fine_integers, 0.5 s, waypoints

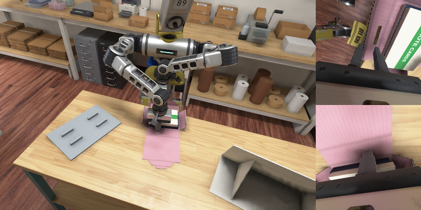R 487 9 15, 1 0 -100, 5 -100 0, 0. L 308 2 52, 4 0 -100, 100 4 4, 26. Base. Camera 1106 27 750, -73 -4 -68, -11 99 7
48708,869,1469,-31369,-723,-163,0,30801,223,5164,21541,22500,427,2625,0,0,0

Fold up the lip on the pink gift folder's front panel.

48451,877,480,-31350,-747,25,0,30739,211,4047,19702,20605,3890,5526,3,3,5
